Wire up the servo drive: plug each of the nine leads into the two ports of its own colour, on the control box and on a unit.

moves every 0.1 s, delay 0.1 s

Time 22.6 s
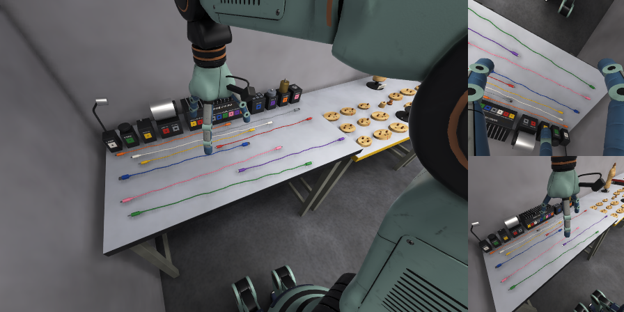C548 R488572339500600500407500464142t500418647i571541647m429541647e538511268

hold
B504502500
B514507500
B527513499
B539519499
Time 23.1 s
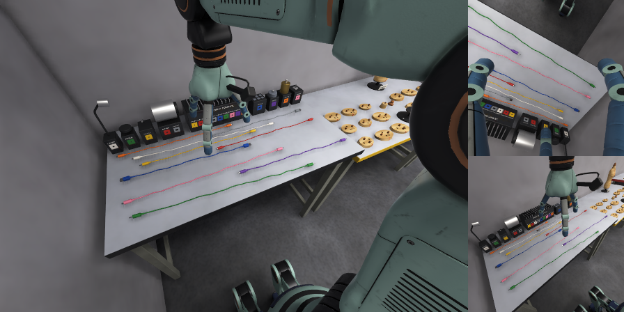C548 R486569341500600500407500463142t500418647i571541647m429541647e538508270

B547523499
B552525499
B552525499
B548523499
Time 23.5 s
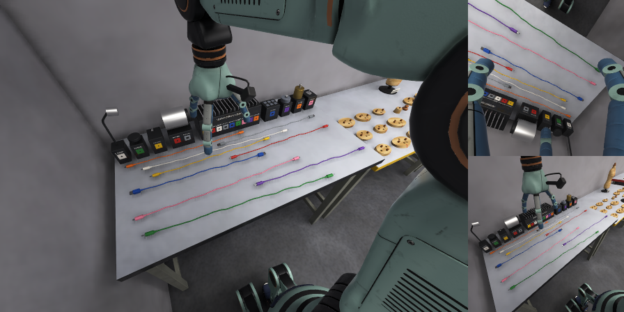C548 R486571342500600500407500464142t500418647i571541647m429541647e539510269

B542521499
B531516500
B519509500
hold
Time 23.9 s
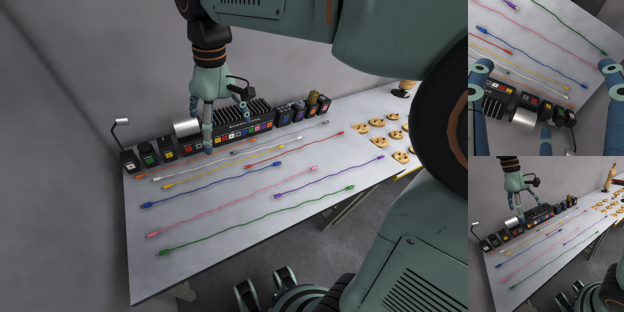C548 R486571339500600500407500463142t500418647i571541647m429541647e539510267

hold
hold
hold
hold
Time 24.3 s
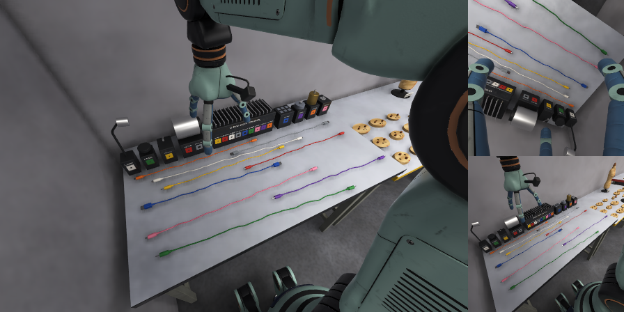C548 R487571338500600500407500463142t500418647i571541647m429541647e538510268

hold
hold
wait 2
R500501500
R500504500e500504500
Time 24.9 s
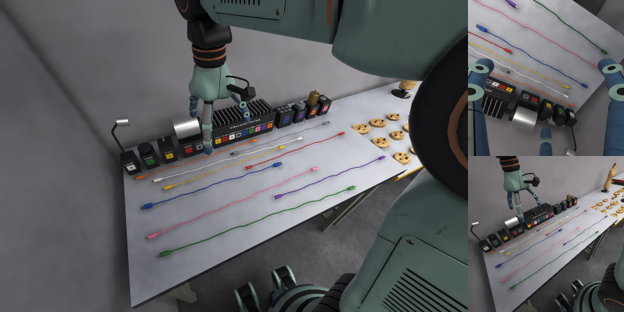C548 R487571338500600500407500463142t500418647i571541647m429541647e539510268

R500510500e500510500
R500516500e500516501
R500522500e500519501
R500527500e500520501
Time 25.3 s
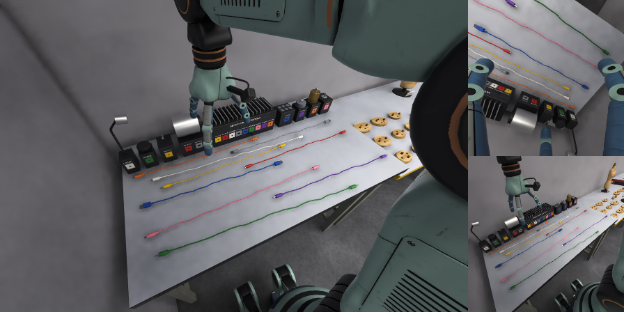C549 R488572340500600500407500463142t500418647i571541647m429541647e539510269

R500523500e500519501
R500520501e500520501
R500521501e500521501
R500522500e500521501
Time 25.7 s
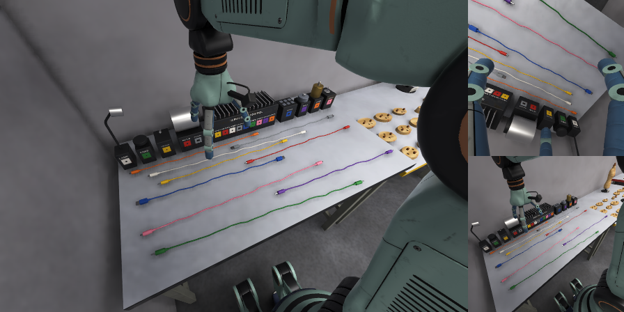C548 R489577339500600500407500463142t500418647i571541647m429541647e540513268

R500521500e501521501
R500521500e500522502
R500521500e500522502
R500520500e501521502
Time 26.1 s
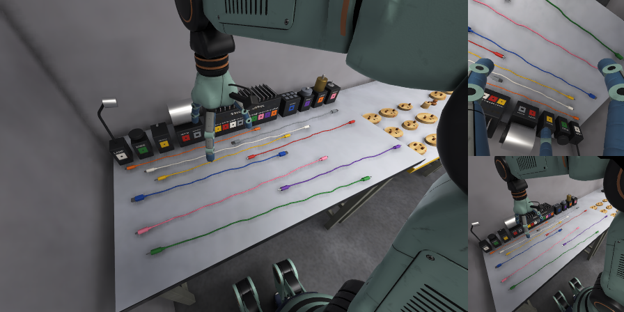C548 R488577338500600500407500463142t500418647i571541647m429541647e540513268

R500519500e501521502
R500519500e501521502
R500519500e501521502
R500518500e502522501
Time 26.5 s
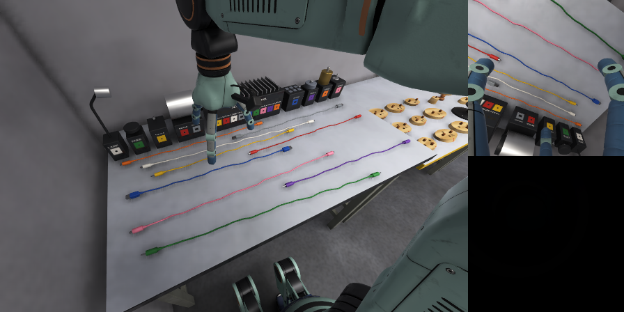C548 R489575333500600500407500464142t500418647i571541647m429541647e541511263

R500514499e502521501
R500509499e502515500
hold
hold
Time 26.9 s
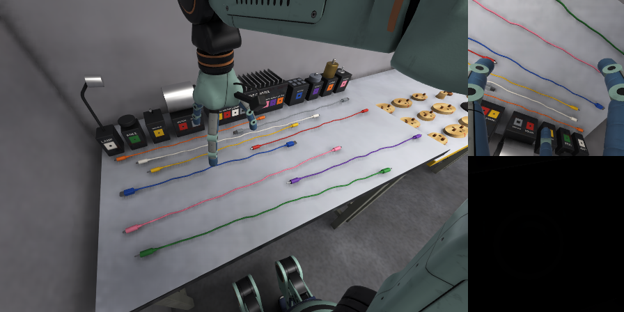C548 R492571329500600500407500464142t500418647i571541647m429541647e545510260

R500500500
hold
R500501500
Rt500507500i494497500m506497500
R501502503499501501500t500512500i490494500m510494500
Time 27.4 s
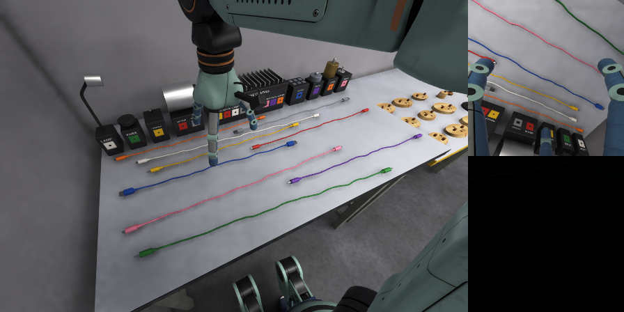C548 R492570329500600500407500464142t500418647i571541647m429541647e545509260

R502503507498503501500t500511500i490494500m510494500
R503506512497506502500t500509499i491495499m509495499
R504509517496509503500t500506500i491495500m509495500
R505512522495512504500t500505500i490495500m510495500
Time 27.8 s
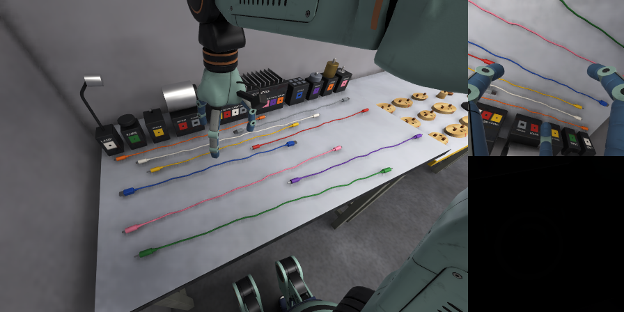C548 R493572333497600496405496470118t500433647i558533647m442533647e543509262

R506514527494513505500t500505500i490494500m510494500
R507515528494514505500t500507500i490494500m510494500
R507515526494514505500t500508500i490494500m510494500
R507514525495513505500t500508500i490494500m510494500
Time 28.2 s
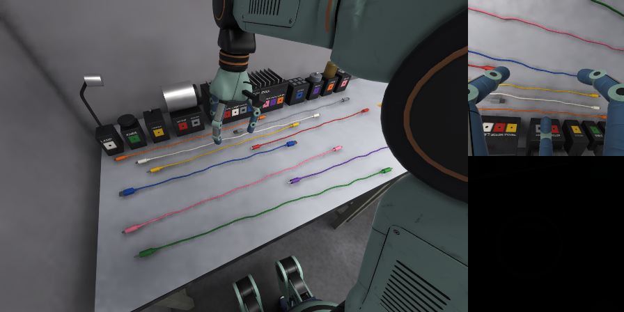C548 R496578344489599489401488491095t500440647i546526647m454526647e539512270

R507515526494513505500t500508500i490494500m510494500
R506514526494514505500t500508500i490494500m510494500
R505513526494514505500t500509500i489494500m511494500
R506513526494514505500t500511500i491495500m509495500
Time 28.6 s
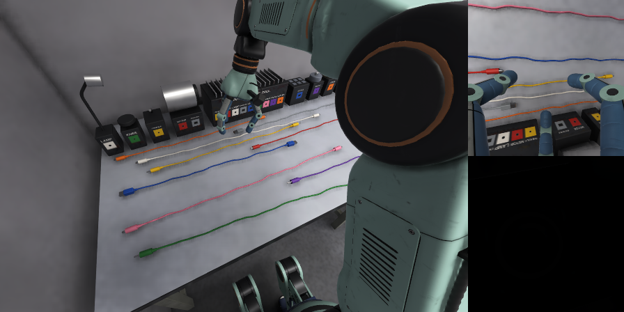C548 R498584355478596483403480513070t500450647i534520647m466520647e537517281

R508513527494514505500t500512500i495497500m505497500
R509514527495513505500t500512500i497498500m503498500
R509515526494513505500t500502499i498499499m502499499
R508514526494514505500t500509497i486492495m514492495
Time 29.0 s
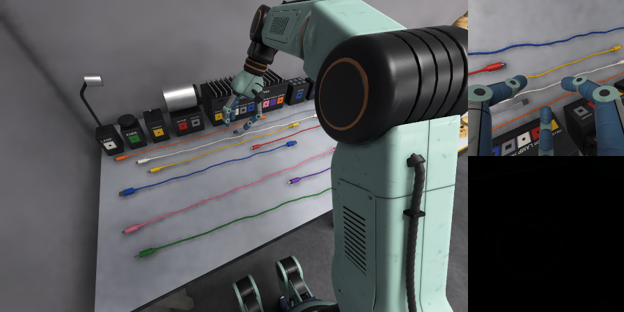C548 R501590367467592479409475534050t500464647i527516647m473516647e538524293

R507514527494514505500t500505500i499500500m501500500
R507514526494513505500t500512497i488493495m512493495
R507513524495513505500t500501501i506503502m494503502
R506511521496511504500t500499501
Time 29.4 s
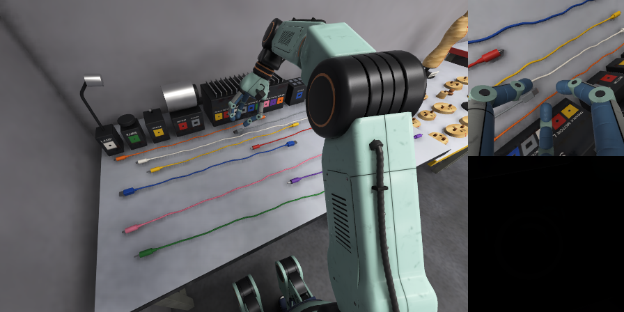C548 R504596378456587478421473555031t500473645i518511644m482511644e540533304

R504509517497508503500
R502507512498506502500
R501504507499504502500
R500502503m499501500
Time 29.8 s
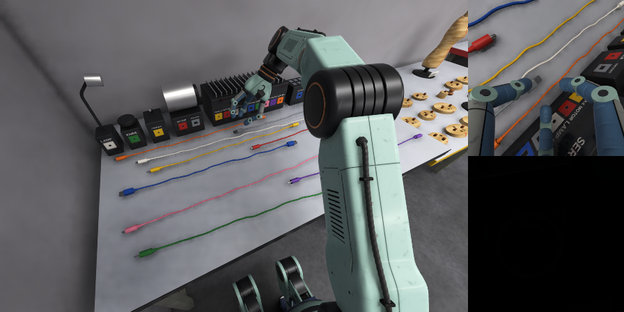C548 R506599385450584480429473565043t500470646i525514646m475514646e542539310

hold
hold
Rt500498500i499500500m498501500
Ri491495502
Ri481489491
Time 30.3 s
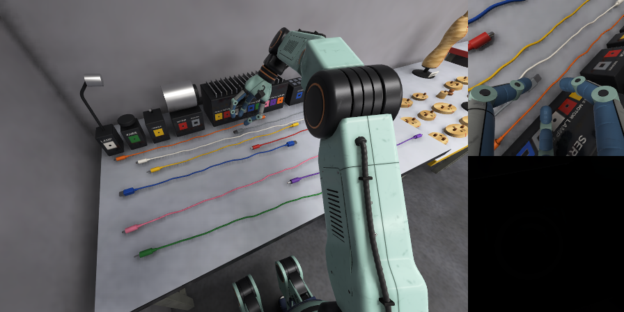C548 R506599385449584480429473565045t500469646i525514646m473516646e543539311

Ri481489491
Ri482490489
Ri484491487
Ri485491486
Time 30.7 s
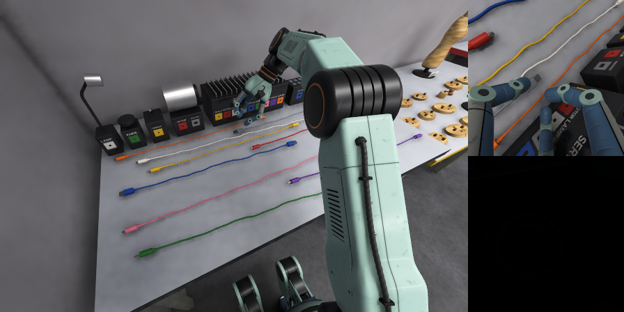C548 R506599385449584480429473565030t500468646i504502637m472516646e542539311

Ri486492485
Ri487493484
Ri491495485
Ri494497488
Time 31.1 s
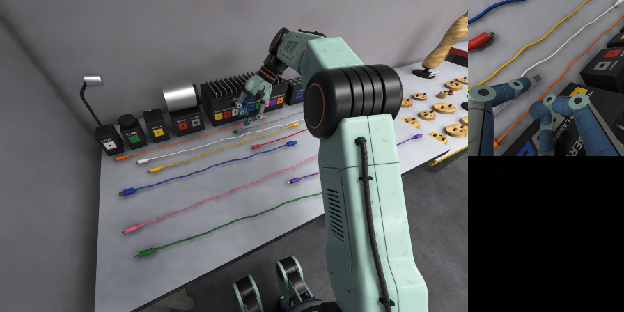C548 R506599385449584480429473565037t500468646i486492619m472516646e542539311

Ri497498490
Ri499499492
Rt500487498i499499491m508495500
Rt500506497i499499491m510494500
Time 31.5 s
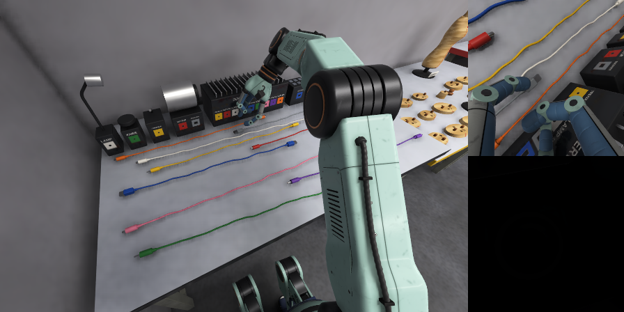C548 R506599385449584480429473565041t500467646i483490606m472516646e542539311

Rt500521494i500500491
Rt500524494
Ri500500496
hold
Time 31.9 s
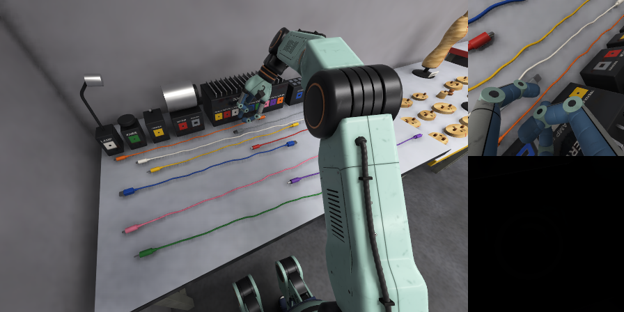C548 R506599385449584480429473565022t500484640i482490596m482510646e542539311

Rt500501500
Rt500500501
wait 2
R500501500t500500501
R499503501499499500500
R497506501499498501500
R496509500500497502500
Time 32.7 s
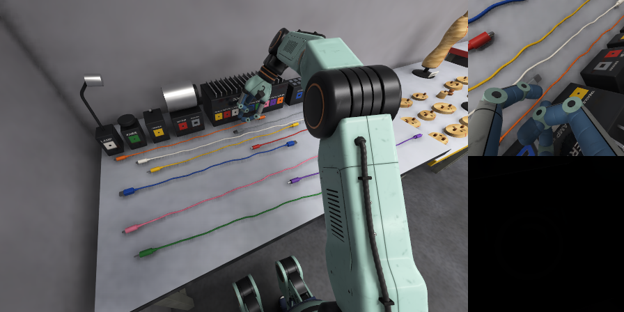C548 R505600385449584479429473565021t500486641i482490595m482510646e542540312

R498511499499497502500
R500514500499497501500
R500515501
R498514500
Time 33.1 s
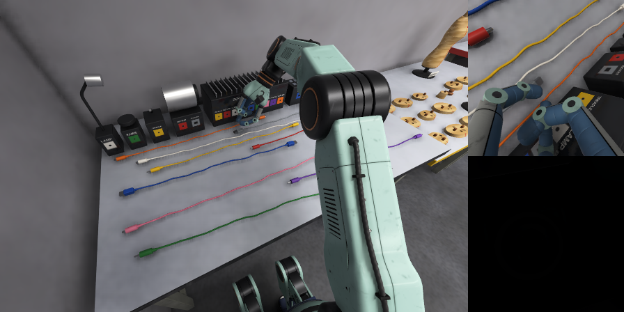C548 R505605385448582476427472562021t500486641i482490595m482510646e542543314

R498511500
R499509501
R500506501
R500504500
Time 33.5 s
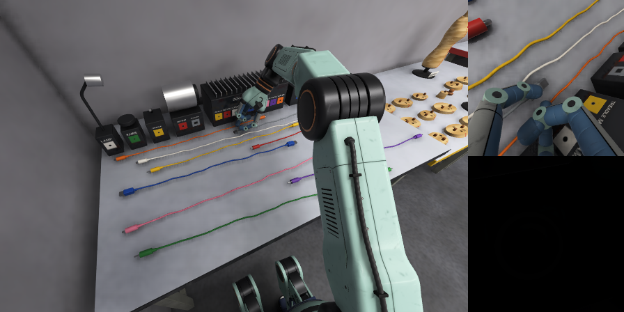C548 R504610385448582476426472562021t500486641i482490595m482510646e542544315

Rt500500498
Rt500499497
Rt500497498
Rt500498497
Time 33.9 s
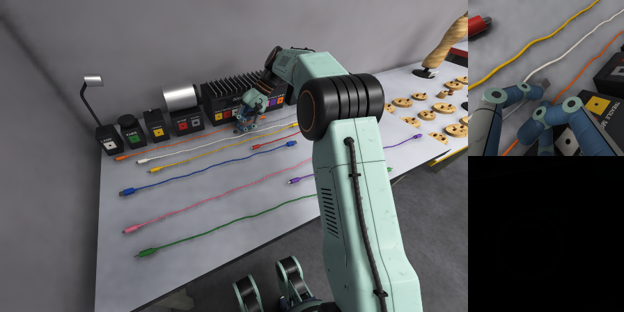C548 R504611385449582476426472562021t500487639i482490595m482510646e542544315

Rt500489501
Rt500488503
hold
Rt500490501
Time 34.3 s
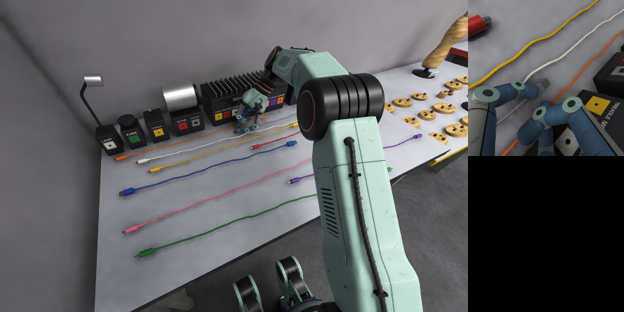C548 R504611385448582476427472562026t500479638i482490595m482510646e542544315

Rt500489498
Rt500488498
Rt500492497
Rt500502499
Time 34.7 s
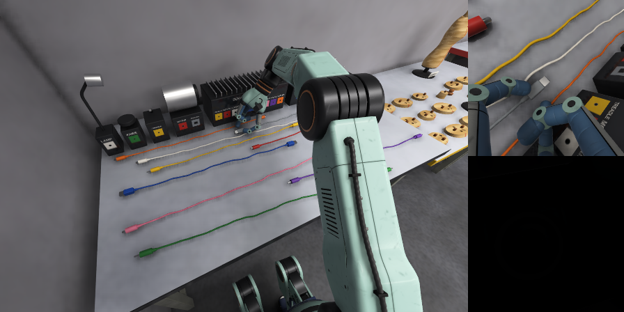C548 R504611385449582476426472562033t500468636i482490595m482510646e542544315

Rt500507502
Rt500508503
Rt500505503
Rt500502502
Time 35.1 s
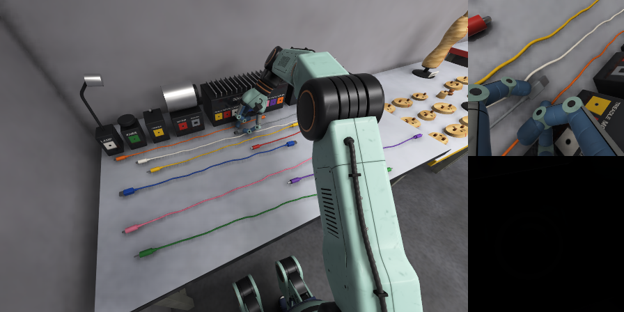C548 R504611385448582476426472562031t500471637i482490595m482510646e542544315

Rt500500502
Rt500500501
Rt500477507i507504524m503499500
R500497500t500462508i536521552m501500500
R500493500i533519546m507496496
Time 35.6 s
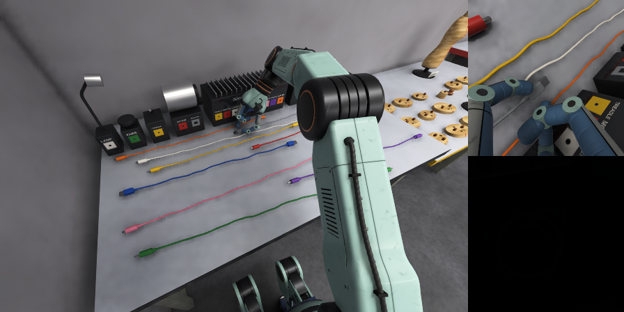C548 R504611385449582476426472562032t500469642i482490600m482510646e542544315

R500492500t500482502i524514525m508495496
R501494499t500495500i504502503m508495496
R501495499t500502501i496498498m505497498
Rt500503500i494497497m504498498
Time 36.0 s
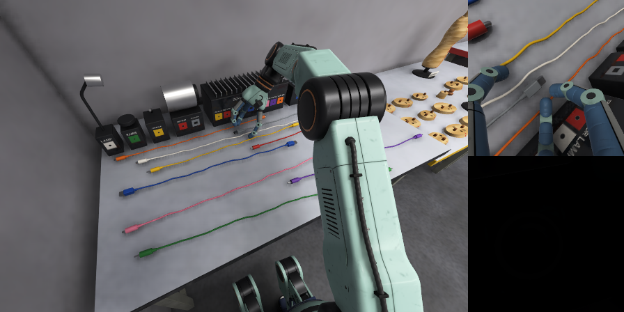C548 R504608385449582476427472562042t500438648i512507644m490506643e542543314

Rt500499498i505503503m493504504
Rt500510498i507504504
Rt500514499
Rt500514500
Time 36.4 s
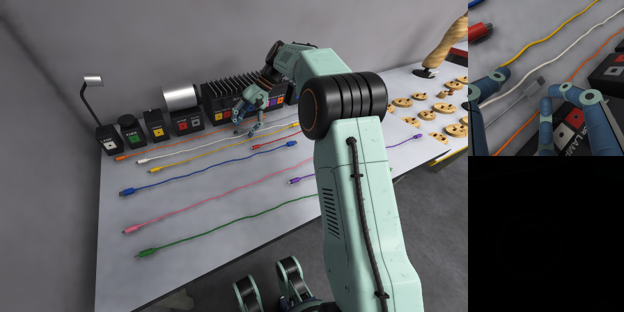C548 R504607385448582476427472562042t500441647i512507645m488507645e542543314

Rt500512500
Rt500512500
Rt500512500
Rt500513500
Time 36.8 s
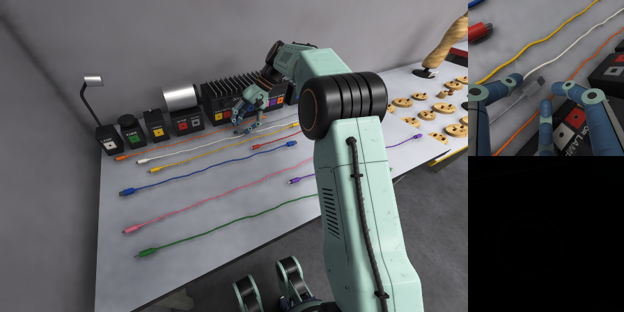C548 R504607385448582476427472562035t500459647i515509646m485509646e542543314

Rt500513499
Rt500513499
Rt500508498i495497498m505497498
Rt500515493i480488488m520488488
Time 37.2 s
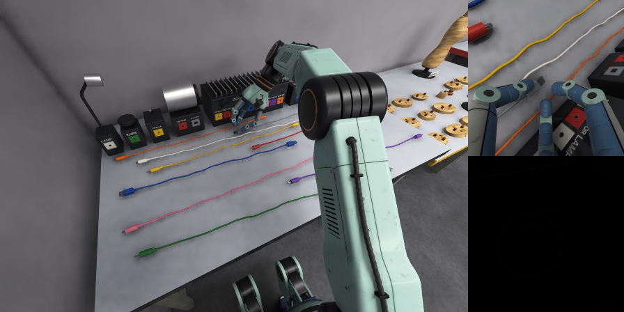C548 R504607385448582476427472562024t500475646i515509646m485509646e542543314

Rt500502501i501501501m499500501
Rt500500502m494504503
Rt500496504i485493489m487509505
Ri482490488m488508502
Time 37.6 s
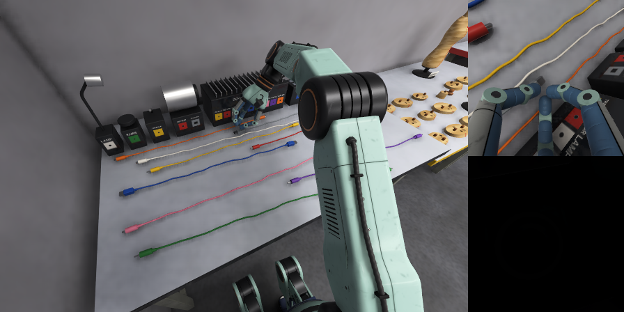C548 R504607385448582476427472562013t500482645i511506645m489506645e542543314

Ri483490487
Ri485491485m495503500
Ri488493485
Ri491495487
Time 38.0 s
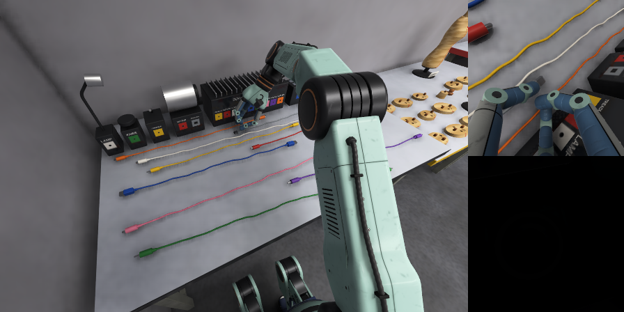C548 R504607385448582476427472562021t500481647i491495631m478513647e542543314

Ri495497490
Ri497498491
Ri498499492
Ri499500492
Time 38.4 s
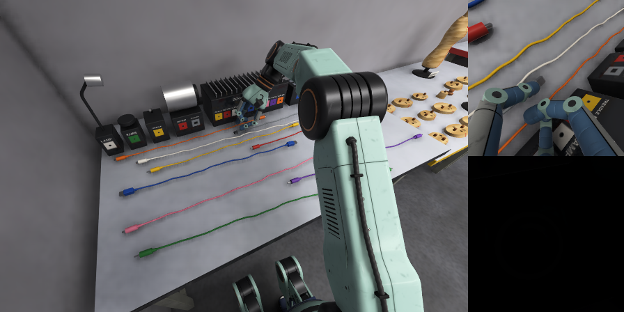C548 R504607385448582476427472562028t500481647i482489615m477513647e542543314

Ri500500493
Ri500500493
Ri500500493
Ri501500493
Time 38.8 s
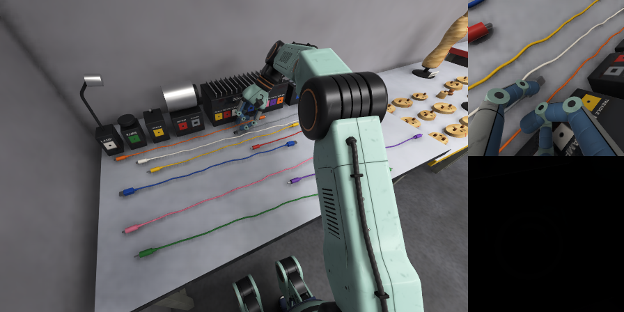C548 R504607385448582476427472562029t500481647i481489606m477513647e542543314

Ri501500493
R502501498i501501494
R503501497500499501500
R504501496
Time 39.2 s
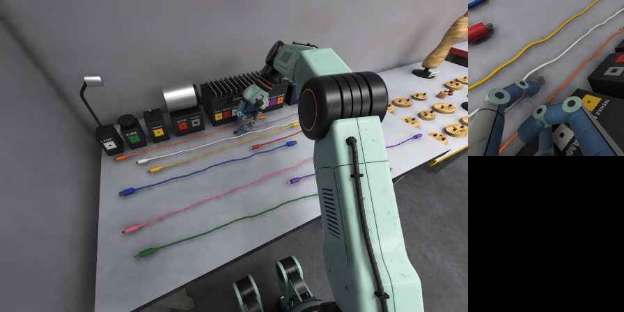C548 R504607385448582476426472562028t500481647i482489597m477513647e542543314

R504504496i500500499
R503506497500499500500
R501507499
R500507500
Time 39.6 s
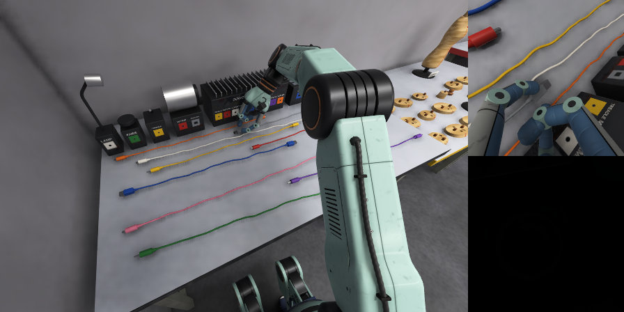C548 R506609383448582475426471561028t500481647i482490595m477513647e543542313

R499506500
R499504501
R500502502
hold
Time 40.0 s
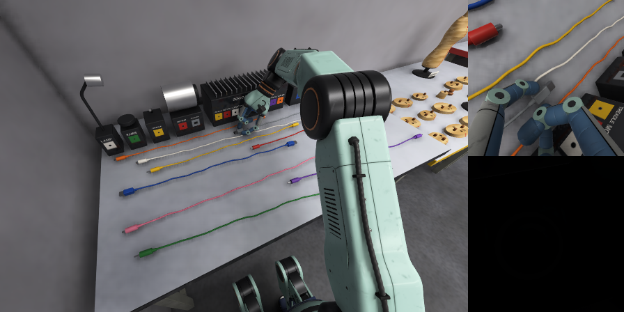C548 R506611383448582475426471561028t500481647i482490595m477513647e543543314

hold
hold
hold
R500501500
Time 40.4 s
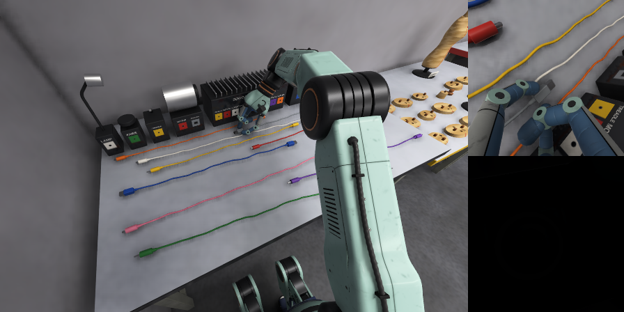C548 R506611384448582475426471561028t500482647i482490595m477513646e543543314

R499502500m499500500
R499503500
Rm498500501
R499503501m498499501
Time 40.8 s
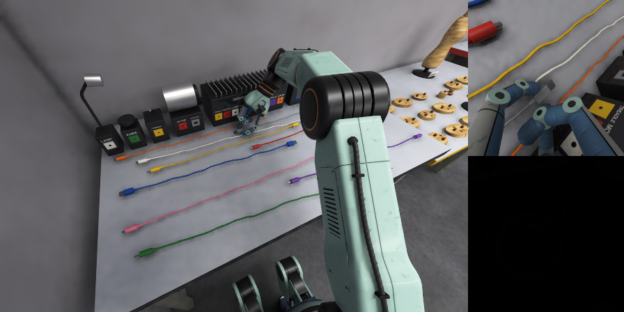C548 R506612384448582475426471561028t500482646i482490595m478514646e542543314

Rm497499501
Rm496499502
Rm495499502
Rm506494501
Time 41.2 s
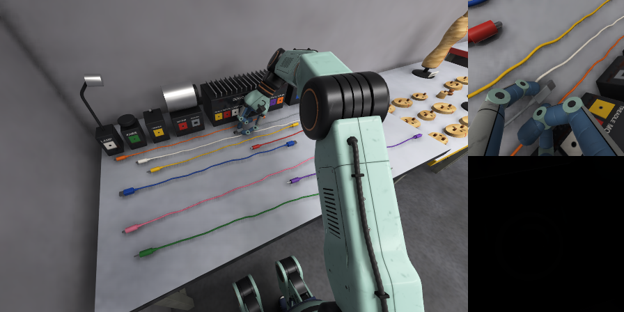C548 R506612384448582475426471560027t500482646i482490595m478513646e542543314

Rm513491497
hold
R499503500m509495497
Rm505496498
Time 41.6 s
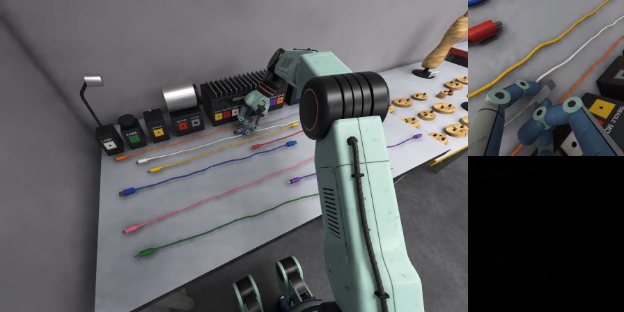C548 R506612384448582475426471561020t500482646i482490595m487507646e542543314

Rm505495498
Rm506494497
Rm506493497
Rm506493497
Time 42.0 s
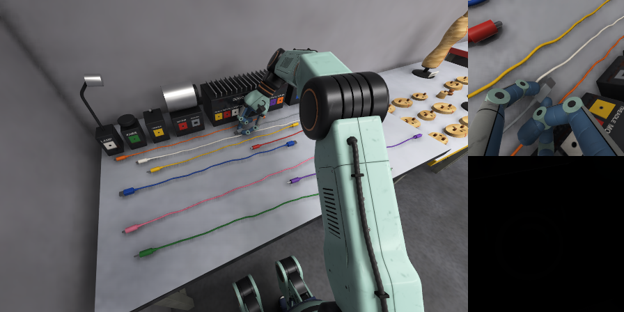C548 R506612384448582475426471560019t500482646i482490595m489507646e542543314

Rt500501500
hold
hold
R499499499
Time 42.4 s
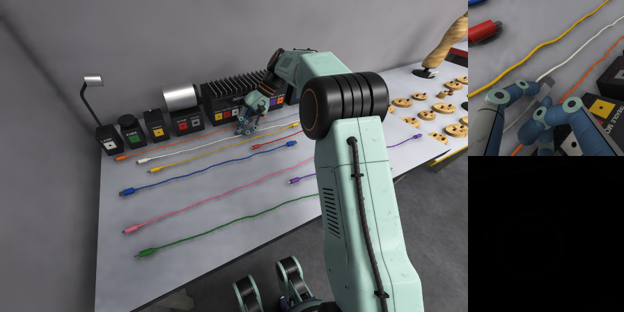C548 R506612384448582475426471560018t500482646i482490595m490506646e542543314

R499495499
R498490499500501500500
R498486499500504500500
R496488498500509500500
